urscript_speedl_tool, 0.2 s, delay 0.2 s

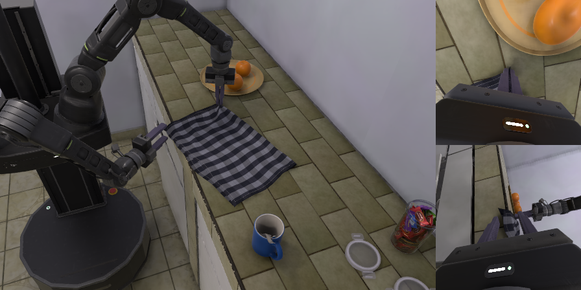R -185 878 967, 49 4 87, 1 -100 4, 50. L 25 856 1141, 0 100 0, 100 0 -10, 3. Camera 879, 2 70 72, 100 -2 0

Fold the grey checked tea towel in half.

speedl(in_tool([-0.002, 0.002, 0.048, 0.00, 0.02, 0.00]), a=5) # right
rq_move(213) # right
speedl(in_tool([0.000, 0.000, 0.000, 0.00, 0.00, 0.00]), a=5) # left
rq_move(243) # left
